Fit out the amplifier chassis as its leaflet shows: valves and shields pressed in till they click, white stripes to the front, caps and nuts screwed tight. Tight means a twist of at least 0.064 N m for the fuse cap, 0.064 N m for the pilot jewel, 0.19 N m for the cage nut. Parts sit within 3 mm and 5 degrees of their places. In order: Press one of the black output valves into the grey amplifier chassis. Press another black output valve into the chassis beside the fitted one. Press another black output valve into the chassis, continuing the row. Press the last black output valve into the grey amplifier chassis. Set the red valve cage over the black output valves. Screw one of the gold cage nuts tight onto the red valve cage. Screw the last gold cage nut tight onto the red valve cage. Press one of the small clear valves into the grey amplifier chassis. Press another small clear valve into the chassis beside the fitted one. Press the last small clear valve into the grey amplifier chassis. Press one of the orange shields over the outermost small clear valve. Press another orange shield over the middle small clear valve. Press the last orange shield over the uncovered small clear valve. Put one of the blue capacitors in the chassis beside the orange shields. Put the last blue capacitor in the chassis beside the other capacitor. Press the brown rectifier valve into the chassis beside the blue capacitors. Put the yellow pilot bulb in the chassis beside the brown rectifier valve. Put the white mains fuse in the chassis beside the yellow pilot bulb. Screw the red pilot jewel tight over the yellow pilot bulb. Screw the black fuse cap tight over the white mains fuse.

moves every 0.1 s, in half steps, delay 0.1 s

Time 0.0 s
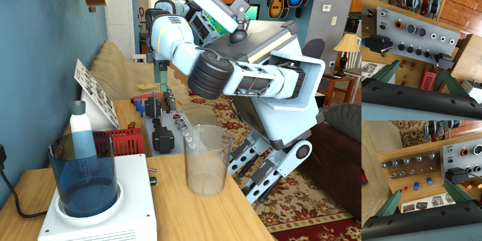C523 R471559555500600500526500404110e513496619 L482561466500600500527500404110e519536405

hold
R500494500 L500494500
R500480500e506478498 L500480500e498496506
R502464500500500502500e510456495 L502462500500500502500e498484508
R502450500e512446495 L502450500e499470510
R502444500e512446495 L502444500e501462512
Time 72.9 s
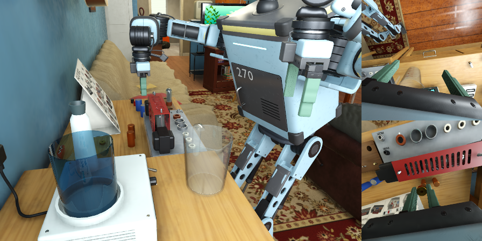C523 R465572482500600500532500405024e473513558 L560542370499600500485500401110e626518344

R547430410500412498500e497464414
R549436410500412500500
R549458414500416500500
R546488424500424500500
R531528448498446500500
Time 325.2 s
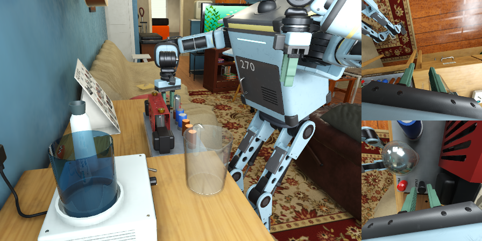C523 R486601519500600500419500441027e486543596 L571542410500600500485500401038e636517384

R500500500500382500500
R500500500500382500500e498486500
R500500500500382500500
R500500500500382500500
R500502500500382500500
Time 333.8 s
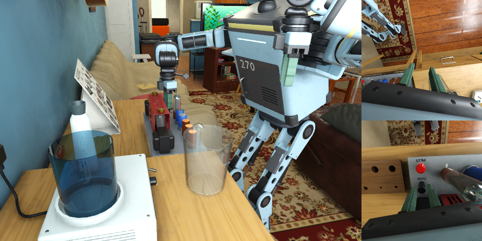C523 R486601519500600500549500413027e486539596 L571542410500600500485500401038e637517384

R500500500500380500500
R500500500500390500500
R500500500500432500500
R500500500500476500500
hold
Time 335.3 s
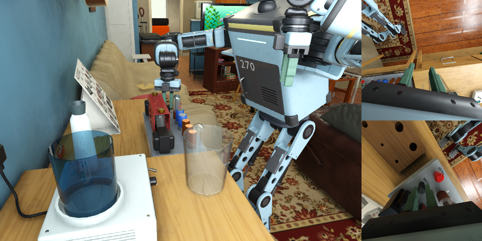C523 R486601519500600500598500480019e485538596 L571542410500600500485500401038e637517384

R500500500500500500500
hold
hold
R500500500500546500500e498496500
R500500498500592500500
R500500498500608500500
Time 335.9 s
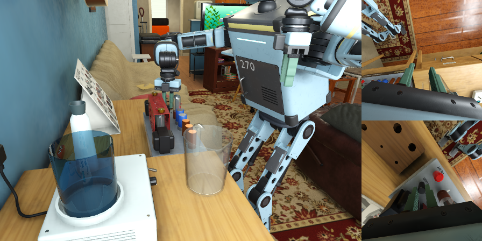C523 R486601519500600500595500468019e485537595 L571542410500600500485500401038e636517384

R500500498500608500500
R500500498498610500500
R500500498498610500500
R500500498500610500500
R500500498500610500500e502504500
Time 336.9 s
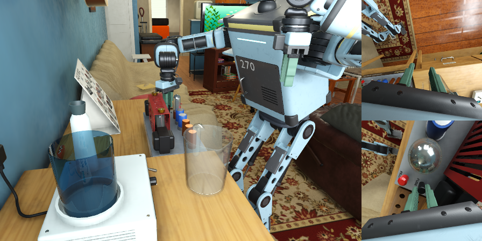C523 R486601519501600500429501430019e486543596 L571542410500600500485500401038e637517384

R500500498500610500500e502506500
R500500498500608500500
R500500498500608500500
R500500498500610500500
R500500498500610502500
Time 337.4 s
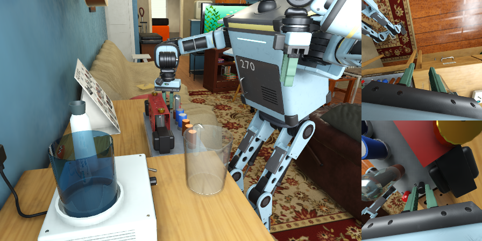C523 R486601519500600501403500525019e487546596 L571542410500600500485500401038e637517384

R500500498500610502500
R500498498500608500500e502508500
R500498498500608500500
R500498498500610502500
R500498498500610502500
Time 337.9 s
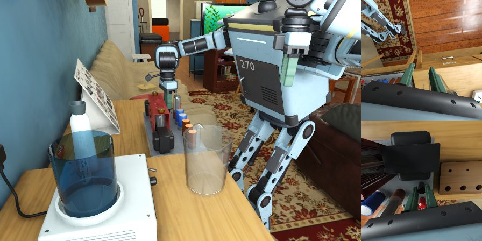C523 R486601519501600500471500596019e488549596 L570542410500600500485500401038e637517384

R500498496500610500500
R500498496500610500500e502510496
R500498496500610500500
R500498498500610500500
R500498498500600500500
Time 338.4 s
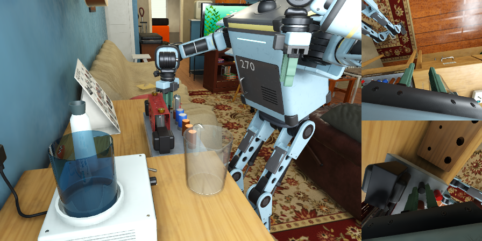C523 R486601519500600500567500574019e489553595 L570542410500600500485500401038e637517384

R500498498500564500500
hold
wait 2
R500498498500500500514
R500498498500500500508
hold
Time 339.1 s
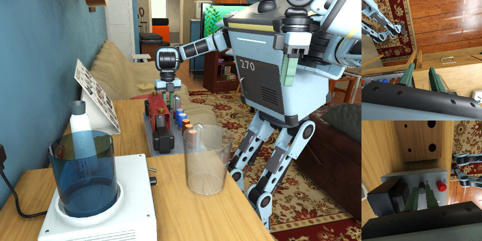C523 R486601519500600501594500534019e490555595 L571542410500600500485500401038e637517384

hold
hold
hold
R500500500500474500500
R500500500500428500500
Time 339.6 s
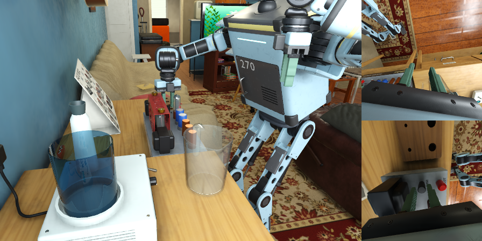C523 R486601519500600500594500534027e490555595 L571542410500600500485500401038e637517384

R500500500500398500500
R500500500500388500500e492478504
R500500500500386500500
R500498502500386500500
R500498500500388498500
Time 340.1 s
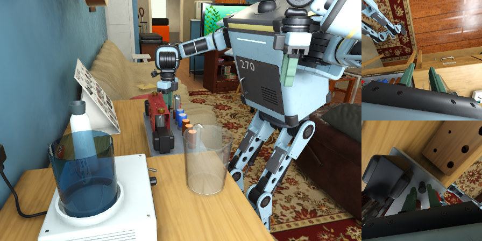C523 R486601519500600501534500594027e488551595 L571542410500600500485500401038e636517384

R500500500500388498500
R500500500498388500500
R500500500498386500500
R500500500500386500500e496482500
R500500500500386500500
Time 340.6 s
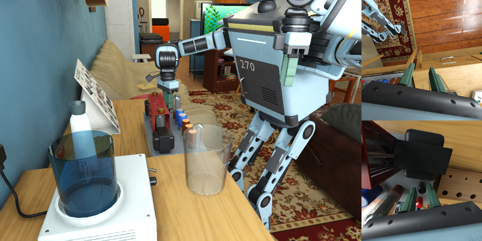C523 R486601519500600500436500576027e487548596 L571542410500600500485500401038e636517384

R500500500500388500500
R500502500500388500500
R500500500500386500500
R500500500500388500500
R500500500500388500500
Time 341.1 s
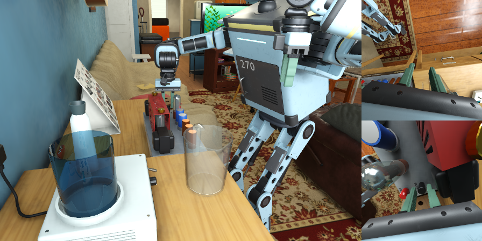C523 R486601518500600500402500481027e487545596 L571542410500600500485500401038e637517384

R500500500500386500500e496482500
R500500500500386498500
R500498500500386498500
R500500500500388500500
R500500500500386500500
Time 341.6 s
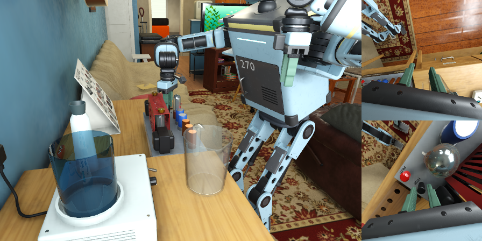C523 R486601518500600500468500405027e486541595 L571542410500600500485500401038e637517384

R500500500500386500500
R500498500500388500500
R500500500500388500500e496486500
R500500500500386500500
R500500500500412500500
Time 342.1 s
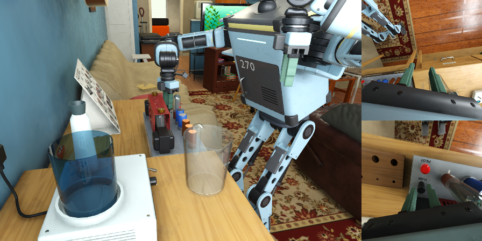C523 R486601518500600500567500425027e485539595 L571542410500600500485500401038e636517384

R498498500500458500500
hold
R500500500
R500500500500500500500
hold
R500500500
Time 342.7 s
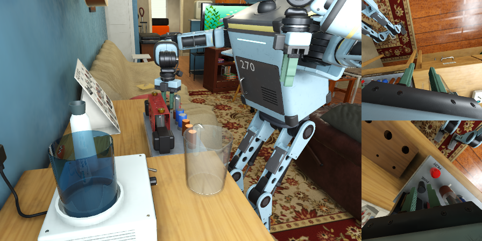C523 R486601519500600500591500458027e485538595 L571542410500600500485500401038e636517384

R500500500500500500487
hold
hold
hold
hold
R500500500500500500493
R500500500500500500504
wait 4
R502500500500544500500
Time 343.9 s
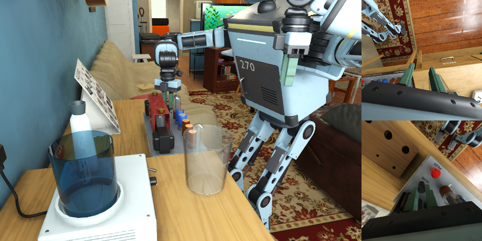C523 R486601519500600500591500458019e485538595 L571542410500600500485500401038e636517384

R502500500500588500500
R502500500500604500500
R502502500500604500500e502504500
R502500500500604500500
R502500500500606500500
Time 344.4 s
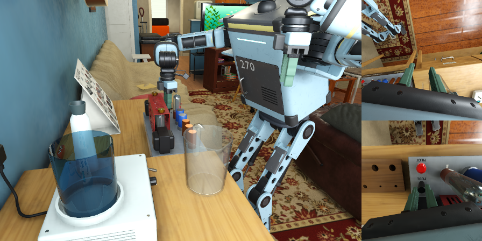C523 R486601519500600500533500405019e485539595 L570542410500600500485500401038e636517384

R502500498500604498500
R502500498500604500500
R502500498500604500500
R502502498498604500500
R502502498498604500500e502508500
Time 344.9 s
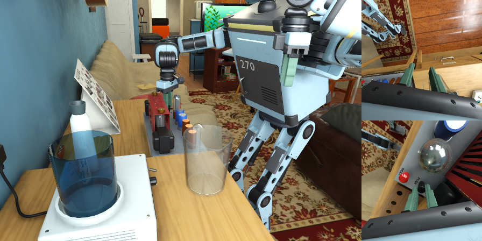C523 R486601519500600501440501420019e486542596 L570542410500600500485500401038e637517384

R502502496500606500500
R502502496500606500500
R502502496498606500500
R502500496498604500500
R500500496500604500500e500504500
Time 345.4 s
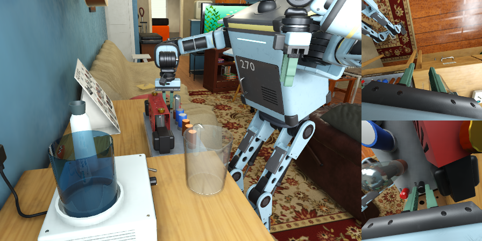C523 R486601519500600500400500506019e487545596 L571542410500600500485500401038e637517384

R500500496500604500500
R500500496500606502500
R500500498500606502500
R500502498498606500500
R502502498498606500500
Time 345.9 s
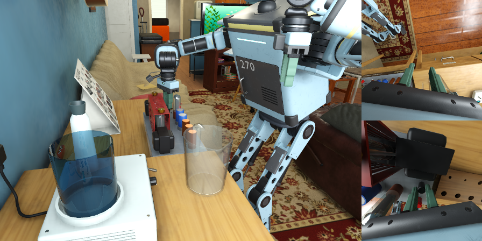C523 R486601519500600500449500586020e487548596 L571542410500600500485500401038e637517384

R502502500500606500500
R502500500500606500500
R500500500500606500500e502510498
R500500500500606500500
R498500500500608500500
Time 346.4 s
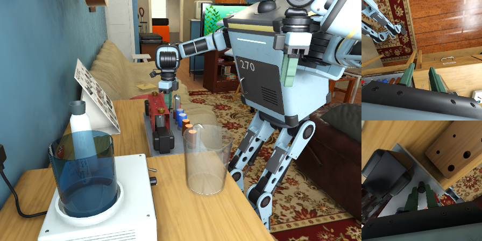C523 R486601519500600500542500591020e488552596 L571542410500600500485500401038e636517384

R498500500500606498500
R500502500500598500500
R500502500500564500500
hold
hold
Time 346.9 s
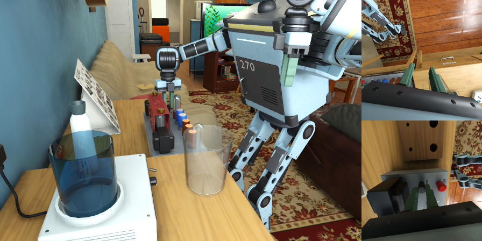C523 R486601519500600500593500536019e490555595 L571542410500600500485500401038e636517384

hold
R500502500500502500515
R500502500500502500508
hold
hold
hold
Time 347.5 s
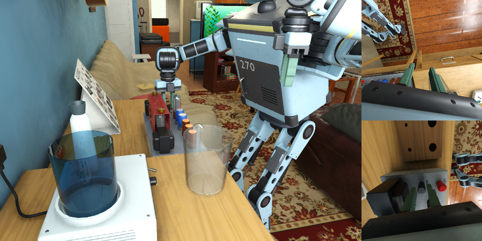C523 R486601519500600500594500535027e490556595 L571542410500600500485500401038e636517384

hold
R500478502
R500454506e492474502
R497428526e493462520
R493412550e496450540
R491404566e497426558
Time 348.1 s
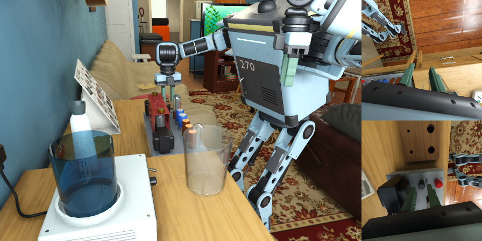C523 R486592521500600500594500535027e489551597 L571542410500600500485500401038e636517384

R490400576502498500500e502408568
R492402582e514412573
R490406580e524424571
R490420570e525442559
R493436554e524450547
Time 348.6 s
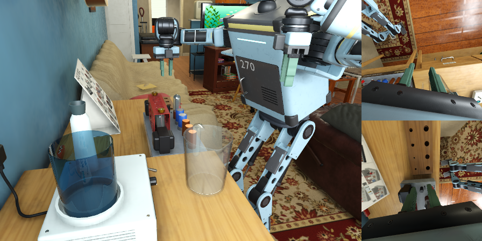C523 R483566541499600500593501536027e491530615 L571542410500600500485500401038e637517384

R494456538
R495466524
R497486512
hold
R500500500
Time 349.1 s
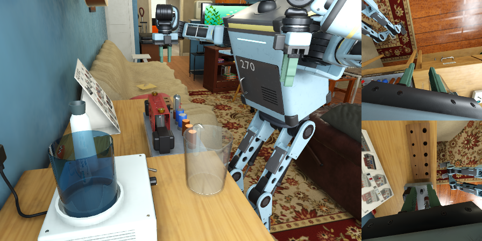C523 R482554550500600500593500536027e495523623 L571542410500600500485500401038e636517384

hold
hold
hold
hold
hold
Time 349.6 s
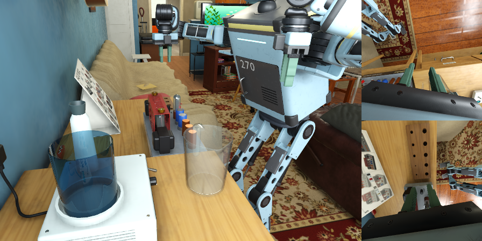C523 R482554550500600501593500536027e495523623 L571542410500600500485500401038e636517384

hold
hold
hold
hold
hold
